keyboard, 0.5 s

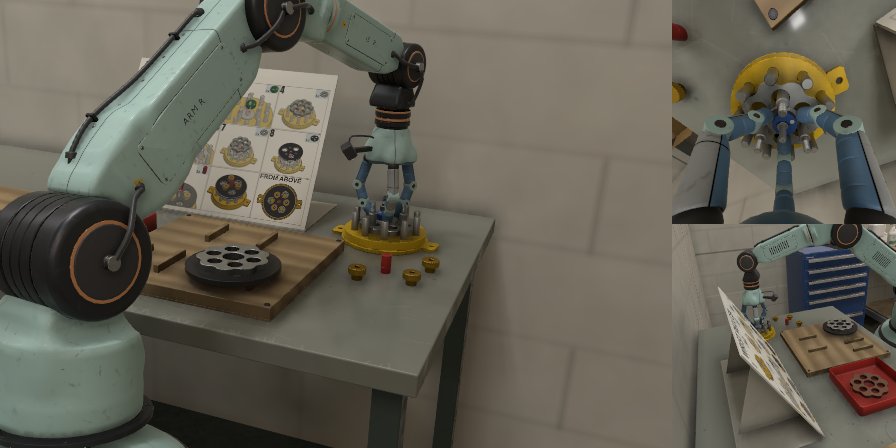R 107 354 1186, 0 100 0, -10 0 99, 32, tips 0 -23 146, 22 12 146, -20 12 146. Base. Camera 409, 2 31 95, 100 -6 0

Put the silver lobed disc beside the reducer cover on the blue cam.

> r13 z7 thumb 0 -2 0 middle -1 0 0
